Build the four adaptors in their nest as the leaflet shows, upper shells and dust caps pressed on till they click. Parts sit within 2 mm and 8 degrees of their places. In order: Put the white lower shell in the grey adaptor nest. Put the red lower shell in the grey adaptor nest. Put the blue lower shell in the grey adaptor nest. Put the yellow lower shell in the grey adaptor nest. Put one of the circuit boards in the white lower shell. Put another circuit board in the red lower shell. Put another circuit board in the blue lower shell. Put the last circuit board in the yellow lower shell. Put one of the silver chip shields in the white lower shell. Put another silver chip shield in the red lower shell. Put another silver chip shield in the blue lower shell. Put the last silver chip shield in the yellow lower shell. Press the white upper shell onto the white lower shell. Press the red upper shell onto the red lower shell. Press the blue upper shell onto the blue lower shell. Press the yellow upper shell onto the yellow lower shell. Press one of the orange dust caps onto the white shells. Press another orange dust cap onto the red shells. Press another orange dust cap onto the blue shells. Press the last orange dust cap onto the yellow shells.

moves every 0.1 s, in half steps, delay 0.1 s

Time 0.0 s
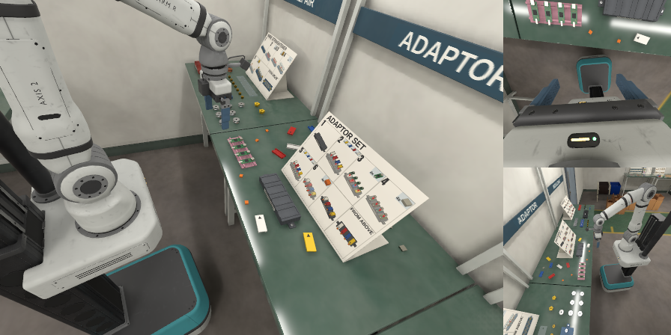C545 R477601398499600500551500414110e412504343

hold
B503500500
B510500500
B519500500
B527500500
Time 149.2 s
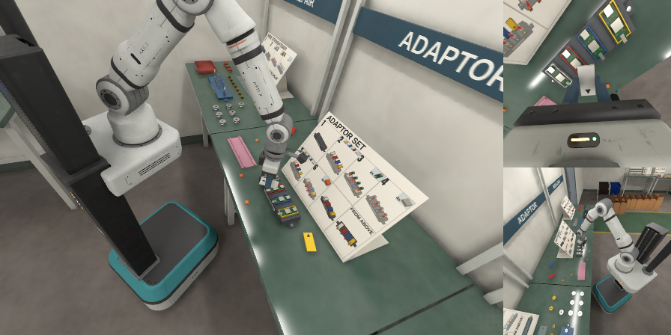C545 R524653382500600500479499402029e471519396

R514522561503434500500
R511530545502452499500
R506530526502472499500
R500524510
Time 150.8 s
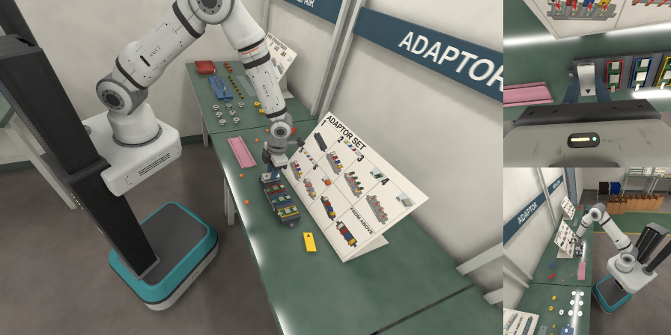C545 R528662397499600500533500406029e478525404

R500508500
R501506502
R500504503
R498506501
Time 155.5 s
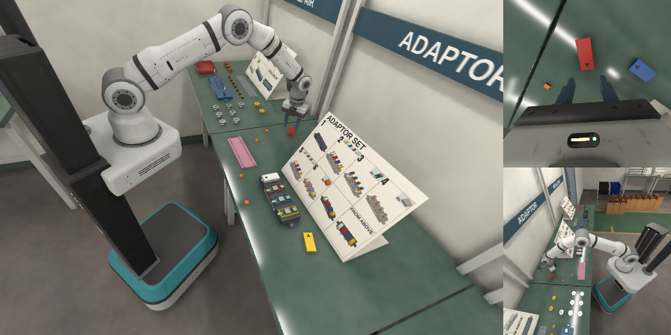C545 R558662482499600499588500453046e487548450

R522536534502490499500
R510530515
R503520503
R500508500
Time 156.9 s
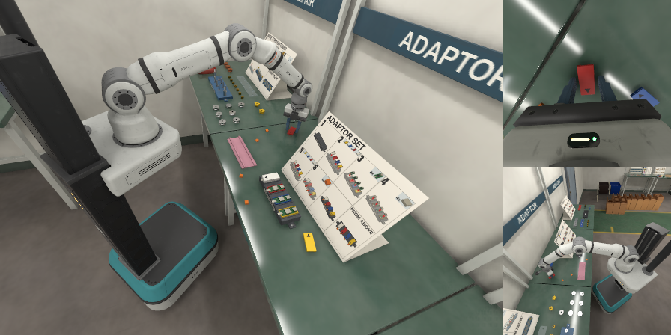C545 R562672488500600499591500459041e490562455

hold
R500500500500500500496
hold
R500498500500500500463
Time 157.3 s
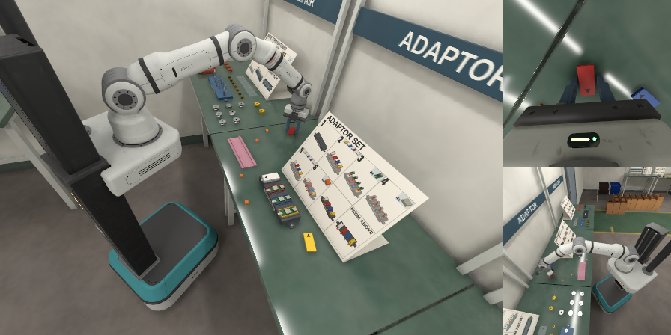C545 R562672488500600499591500459037e490563455

hold
hold
R500500500
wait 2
R497484497
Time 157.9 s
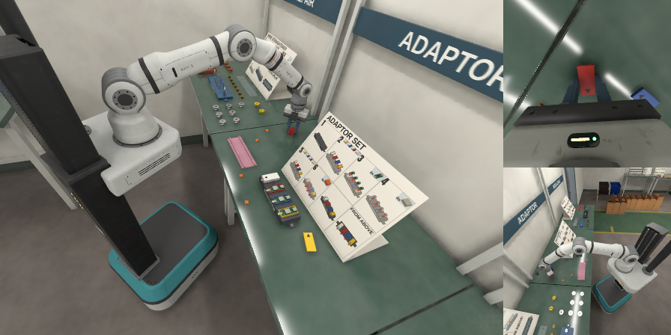C545 R562672488500600499591500459029e490563455

R492468491500502500500
R476454468500508500500
R459450440500514500500
R446452415500520500500
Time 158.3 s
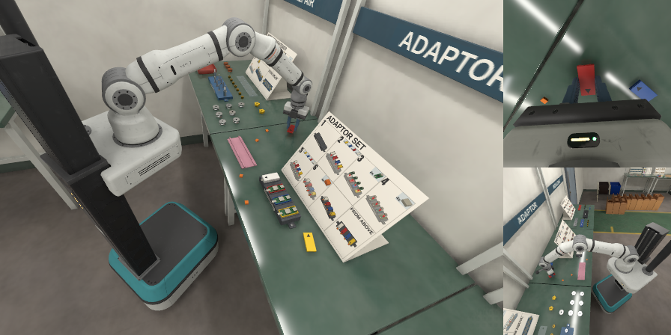C545 R560667485500600499590500456029e489556453

R441458399500524503500
R443468392500526503500
R446476389498526501500
R449480384498528501500
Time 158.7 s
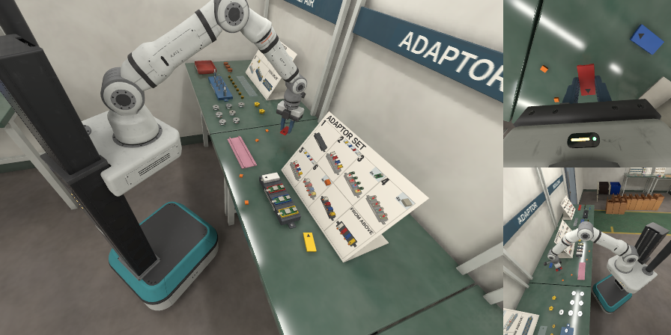C545 R548658466500600500582500442029e482536442

R455482379500528500500
R461486377500528500500
R466490376498526501500
R471494376498526501500
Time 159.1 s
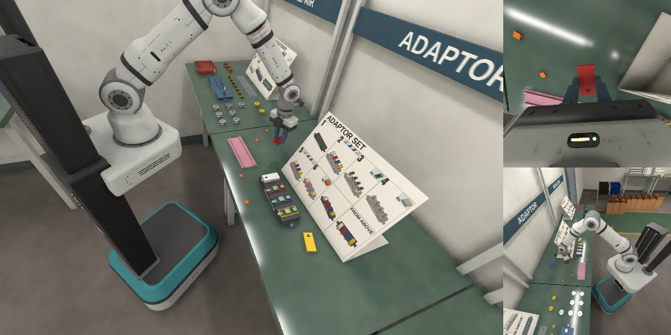C545 R538654441500600500568500427029e477525428

R477498374498528501500
R482502373500528500500
R487506374500526500500
R495510377497526500500
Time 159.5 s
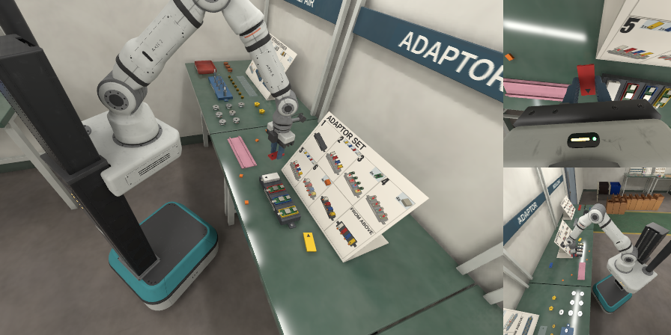C545 R532654414500600500552501415029e475521414

R500514383497524500500
R501520403500520500500
R502524426500514500500
R502526455497508500500
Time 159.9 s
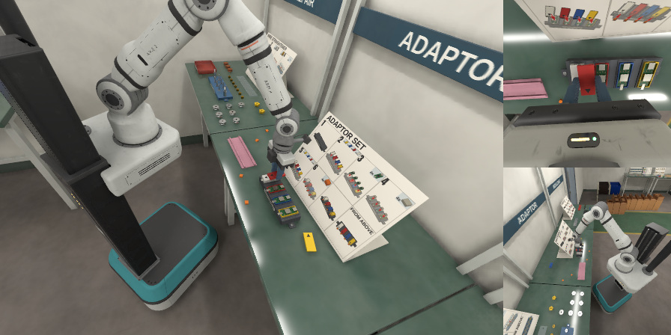C545 R531656390500600501537501407029e476523400

R501524479497504500500
R502516493500502500500
R502510499
hold
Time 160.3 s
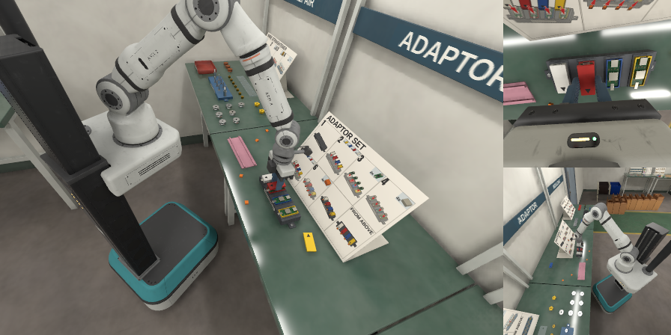C545 R532661384500600500533500406029e478527396

R500502500
R500500500
hold
hold
hold
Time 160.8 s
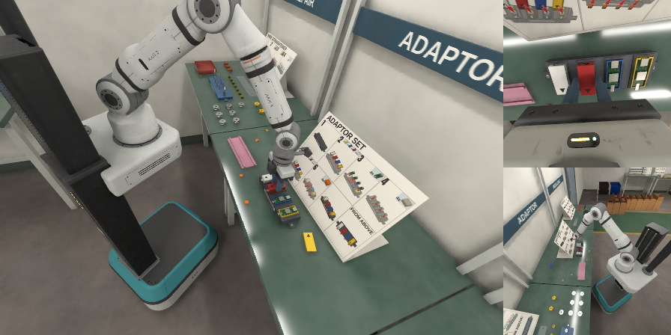C545 R532662384500600500533500406029e479527396

hold
R500502500
R502504499499500498500
R502508499
R500508500
R498506501
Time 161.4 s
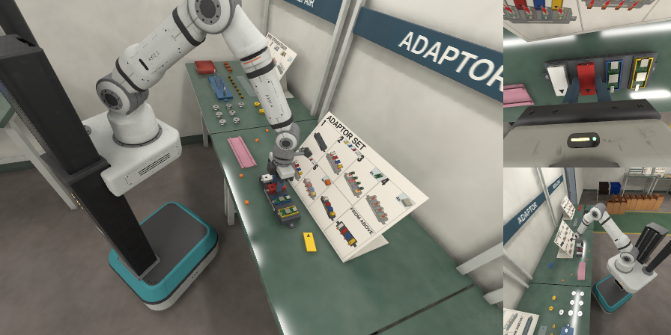C545 R532663384500600500533499406029e479528396

R498504501
R498506501
R500508500
R500510500
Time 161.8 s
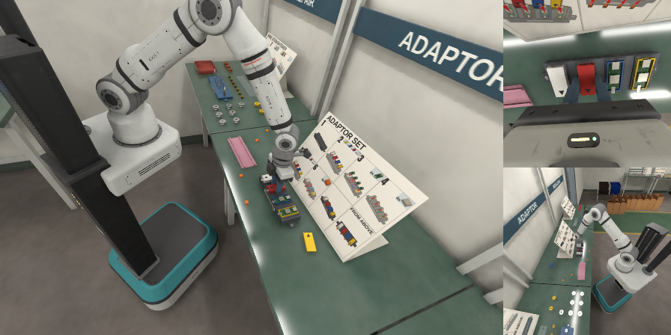C545 R532664384500600499533499406029e480528396

R500510500
R500506500
R500502500500500503500
R501498502496500511500
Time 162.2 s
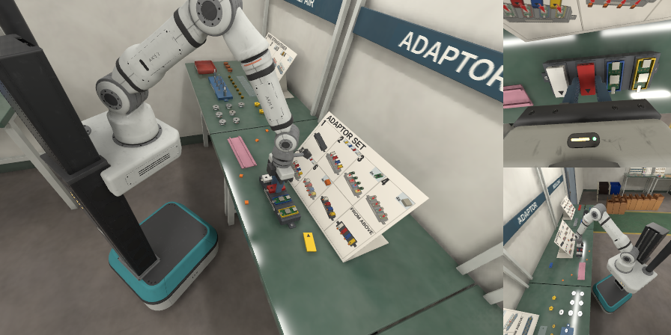C545 R532664384500600499533500406029e480529396

R503494500494500518500
R503494500494500515500
hold
hold
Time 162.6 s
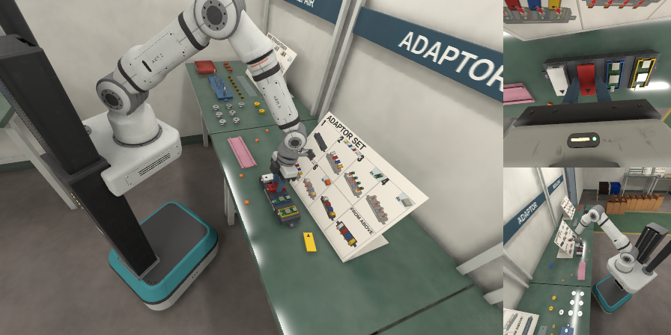C545 R532663384490599496533500406029e482531398

hold
hold
R500502500502500493500
R498504501506500488500
R497504500506500485500
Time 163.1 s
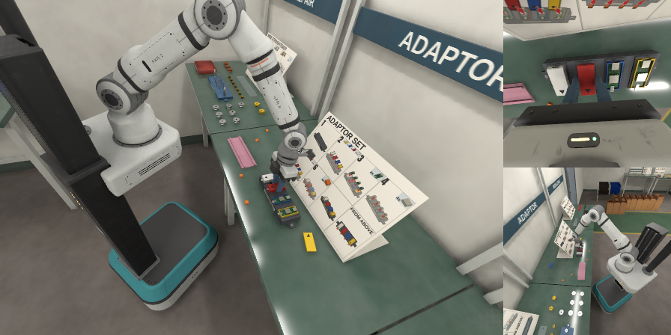C545 R532663384492600496533499406029e482530398

R499504498504500489515
R500502500502500493508
hold
hold
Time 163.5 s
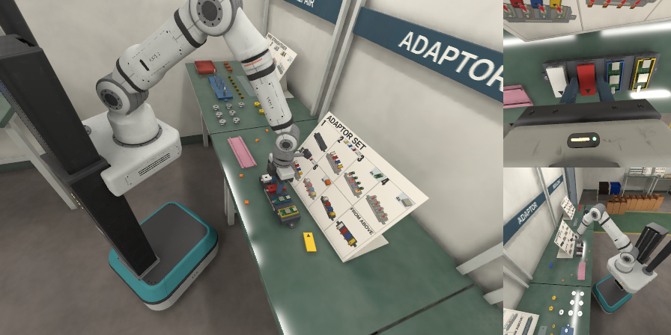C545 R532664384500600499533499406041e480528396

hold
hold
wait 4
R498486501
R498474510500504500509
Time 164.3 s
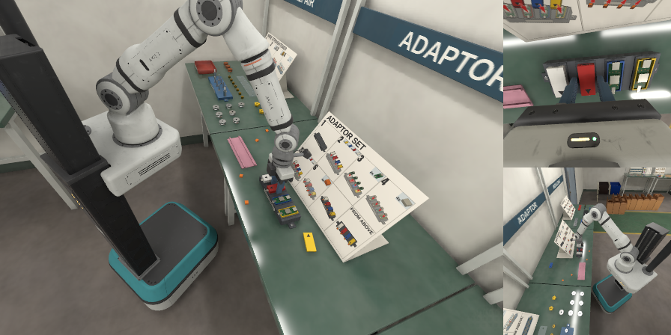C545 R532664384500600500533499406037e480528396

R495466538500514500500
R494466569501524502500
R494474598501536502500
R499482612500544500500
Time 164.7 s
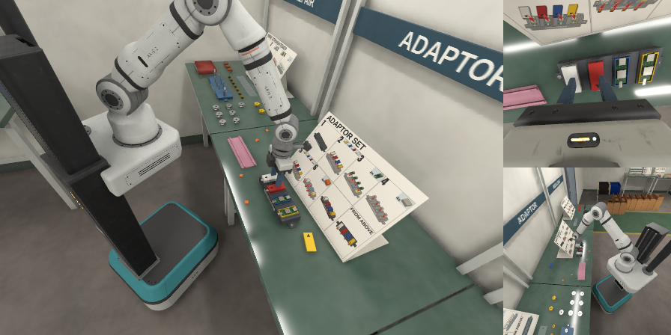C545 R531658391500600500524500403046e477524401

R506488621500548500500
R516492621500550500500
R529496618501554502500
R541498614503556500500
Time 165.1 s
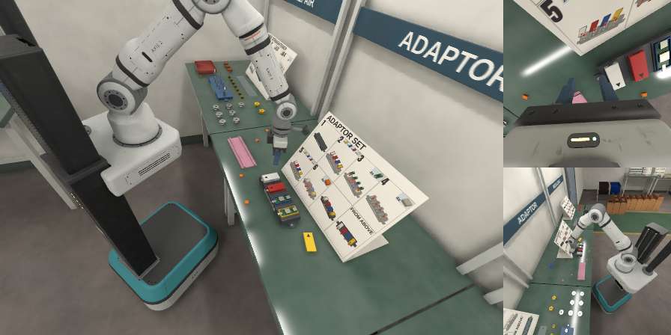C545 R532655416500600499490499400046e476522415

R554502608502556499500
R565506602502556499500
R580510592503556500500
R590514582503554500500
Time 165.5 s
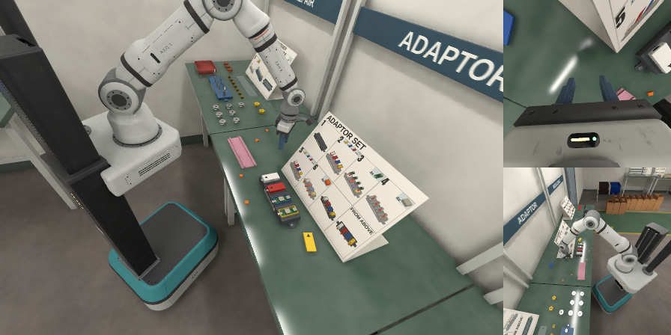C545 R543655439500600500452500413046e481529428

R597518571500552500500
R602520561500550500500
R605524549502546499500
R601530539502542499500
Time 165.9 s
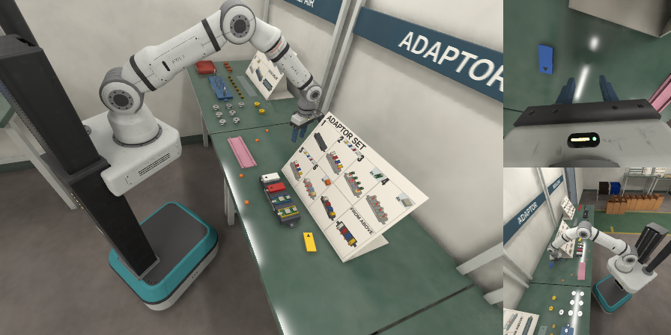C545 R563659455499600500422499437046e490546436

R585534529500534497500
R568536520500524497500
R540530508502514499500
R518526500
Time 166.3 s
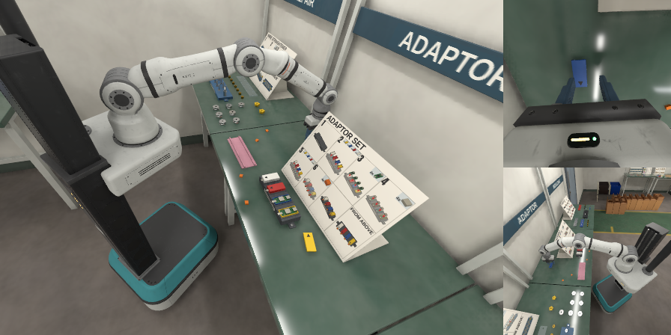C545 R581665462499600500409499458046e498571439

R504516499
R500510500
hold
hold
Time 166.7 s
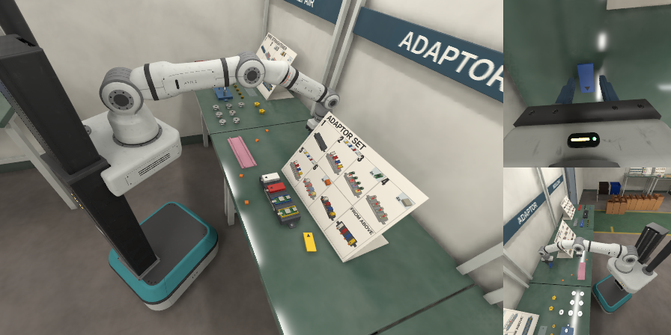C545 R583669462499600501408500461046e500578439

hold
hold
hold
R501506502500502500500
R501510502499502498495
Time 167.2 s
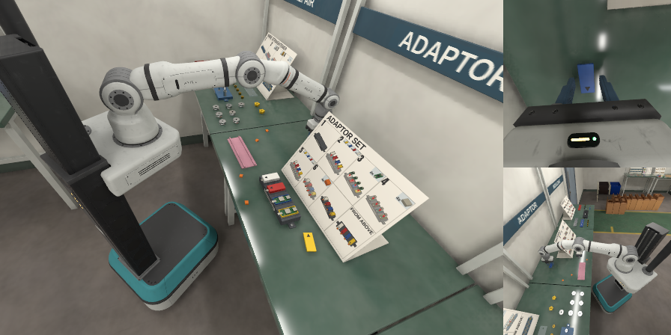C545 R583669462500600501408500461046e500578439

R500512500
R500508500500500500500
R500504500500500500505
hold
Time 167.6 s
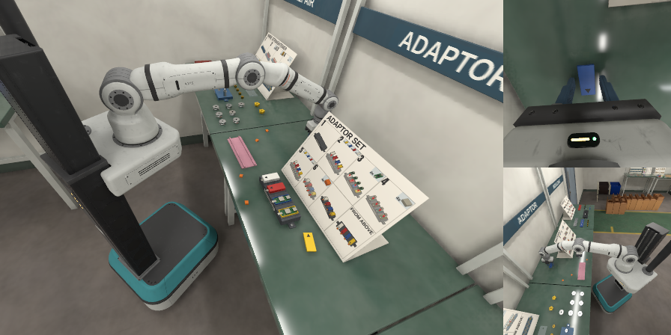C545 R583672462500600501408500462046e500580440

hold
R499500498500500500490
R500500500500500500496
hold
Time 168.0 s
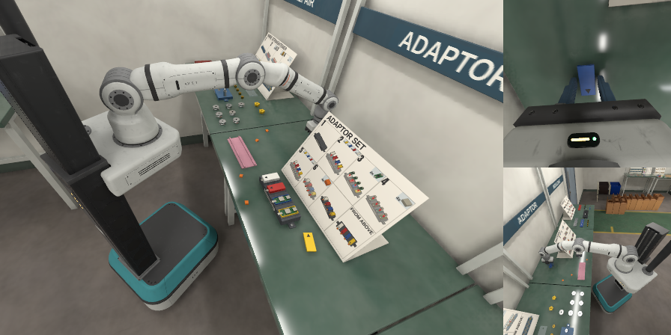C545 R583672462500600500408500462036e500580440

hold
R499500498500500500463
hold
hold
hold
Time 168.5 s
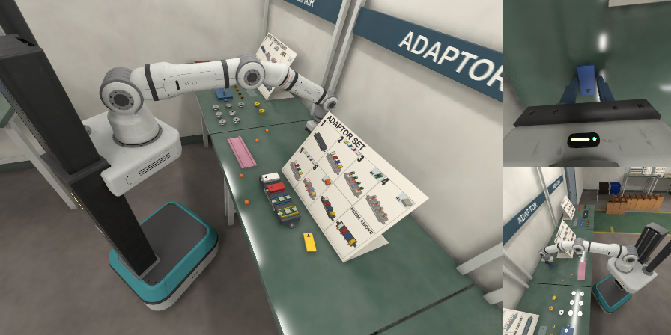C545 R583672462500600500408500462031e500580440

hold
hold
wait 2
R499486498
R491470495500496500500
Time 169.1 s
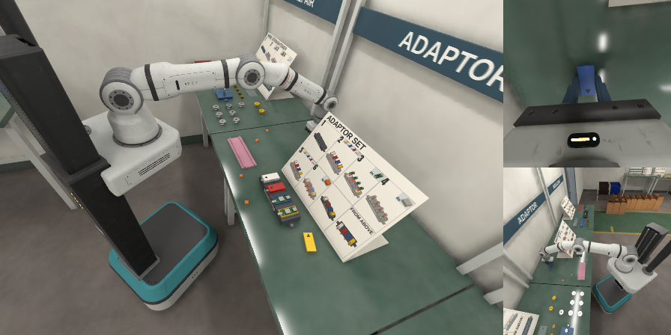C545 R583672462500600500408500462029e500580440

R468454483500486500500
R441448468501476502500
R418448456501468502500
R403456448500464500500
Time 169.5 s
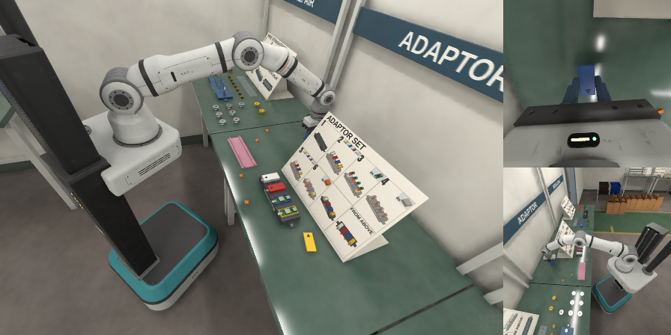C545 R575662458500600501413501450029e497563438

R398462441498462501500
R401462436498462501500
R406466429500460503500
R408470423500460503500
